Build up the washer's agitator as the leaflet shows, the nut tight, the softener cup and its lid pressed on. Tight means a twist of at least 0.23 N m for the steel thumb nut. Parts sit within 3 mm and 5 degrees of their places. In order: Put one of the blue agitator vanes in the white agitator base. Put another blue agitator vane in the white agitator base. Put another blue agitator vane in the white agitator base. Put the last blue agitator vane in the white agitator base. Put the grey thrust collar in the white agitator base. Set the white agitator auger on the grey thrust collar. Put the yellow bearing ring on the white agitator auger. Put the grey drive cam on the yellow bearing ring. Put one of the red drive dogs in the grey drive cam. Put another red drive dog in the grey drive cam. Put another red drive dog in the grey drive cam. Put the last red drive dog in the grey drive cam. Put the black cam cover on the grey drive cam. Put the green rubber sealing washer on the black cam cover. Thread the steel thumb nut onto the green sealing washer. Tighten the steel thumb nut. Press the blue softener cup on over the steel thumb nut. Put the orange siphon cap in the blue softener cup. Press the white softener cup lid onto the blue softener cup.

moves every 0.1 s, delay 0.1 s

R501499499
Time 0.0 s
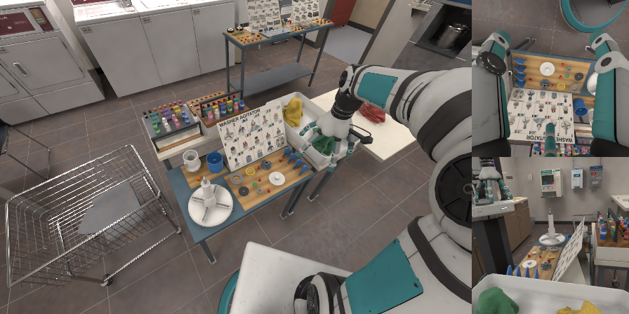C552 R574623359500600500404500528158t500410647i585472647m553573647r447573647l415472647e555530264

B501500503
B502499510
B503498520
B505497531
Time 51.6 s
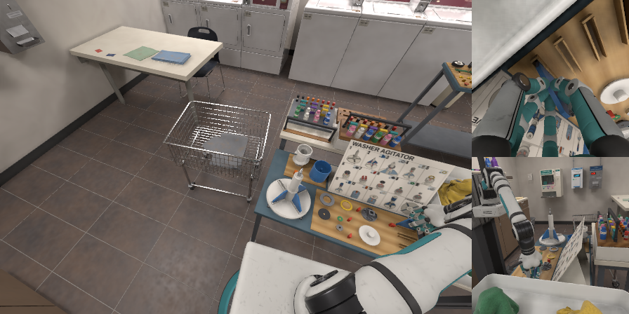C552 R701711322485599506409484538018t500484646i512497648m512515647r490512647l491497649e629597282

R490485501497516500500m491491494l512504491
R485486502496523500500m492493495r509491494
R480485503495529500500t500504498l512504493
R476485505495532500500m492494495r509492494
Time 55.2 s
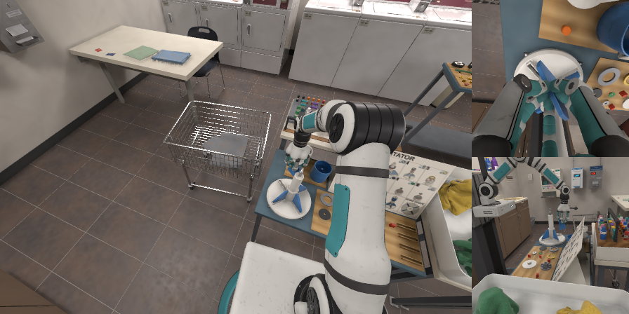C552 R568691385505599488542487410010t500488644i510497646m510511645r491509646l491496647e558561315

R486522481501503500500t499503499i487502493r512493493
R494518488t499503499
R500513495t499503499
R501507498t499503498
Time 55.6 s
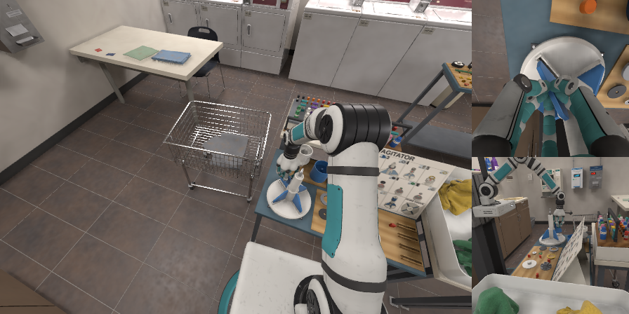C552 R561701378505599488537487408010t500488644i510497646m510511645r491509646l491496647e555563317

Rt499503498m489497495
Rt499503498
Rt499503498
Rt499502499r513493492
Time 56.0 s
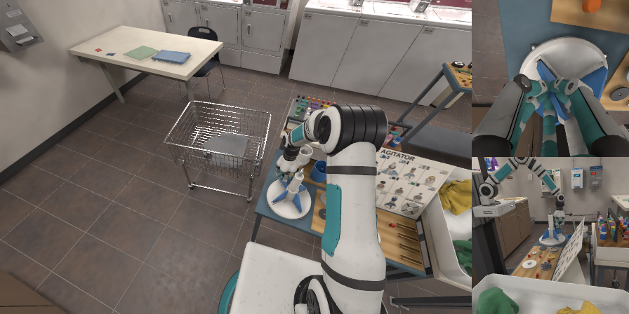C552 R561703378505599488537487408010t500489644i510497646m510511645r491509646l491496647e555564318

Rt499502499
R502499499t499502499
Rt499502499
R502499499t499502499
Rt499502499
Rt499502499
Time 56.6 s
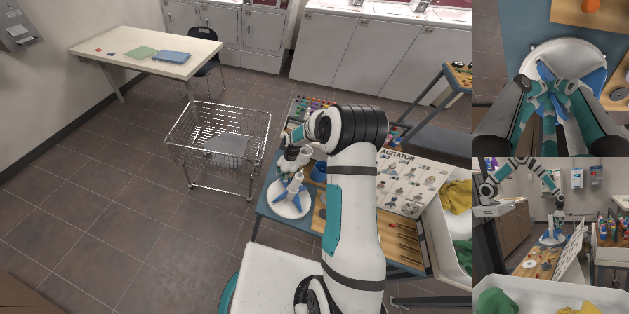C552 R561703378505599488537487408010t500489644i510497646m510511645r491509646l491496647e555564318

Rt499502499
R500500498t499502499
R499501498501499499500t499502499r514493492
R498502498501498499500t499502499
R498502498t499502499
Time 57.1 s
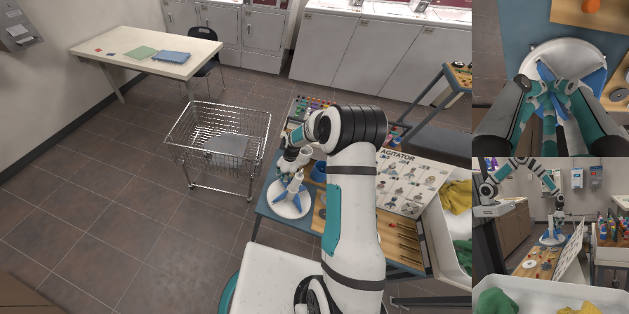C552 R561704377506599489538488408010t500489644i510497646m510511645r491509646l491496647e555564318

R500503499t499502499
R500504499t499501499
R500504499t499501499
R500504499t499501499
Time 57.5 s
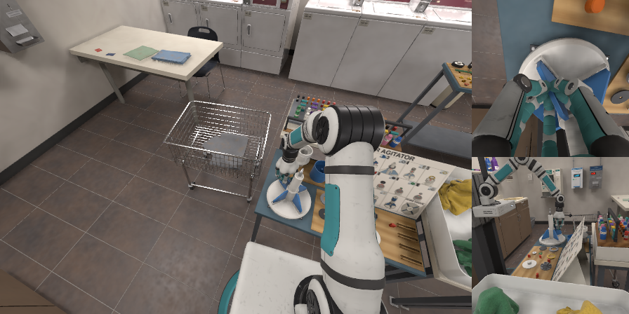C552 R561706377506599489539488409010t500488644i510497646m510511645r491509646l491496647e554565319

R501504499t499502500
R501504499t499502500
R501503499t499502500
Rt499501499
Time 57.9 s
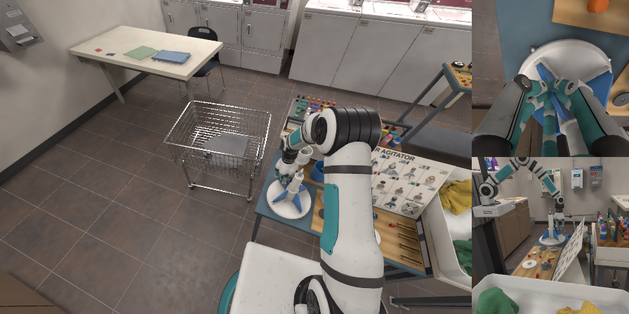C552 R561708377506599489539488409010t500489644i510497646m510511645r491510646l491497647e554566320

Rt499501499i487501492l510503494
Rt499501499
Rt499501500
Rt499501500i493501497m495498498r507496497l505502497
Rt500501500i500500501m500499500r500499500l501500500
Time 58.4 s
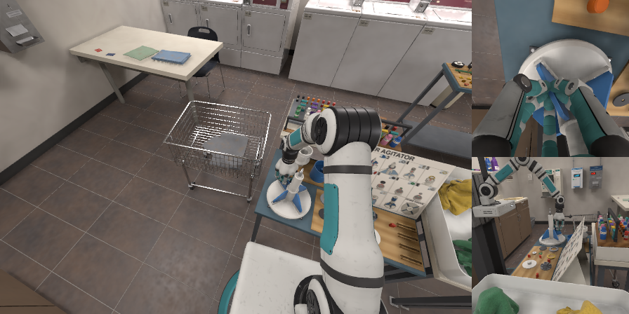C552 R561708377506599489539488409010t500489644i510497646m510511645r491510646l491497647e554566320

Rt500499500i501500500m500501500r500501500l499500500
hold
Rt500498500i500499499m500501499r500501499l499500499
Rt500498500i501499499l499499499
Rt500494500i505498499m502504499r498504499l496498499
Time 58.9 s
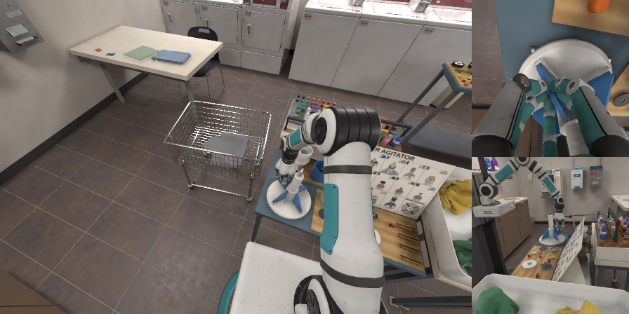C552 R561708377506599489539488409014t500488644i512497647m511512646r489511646l489496647e554567320

Rt500489502i512495500m505509501r495509500l489496500
Rt500489502i512496500m506511501r495511500l488496500
Rt500493502i509497501m503507501r497507501
Rm500502501r499503501
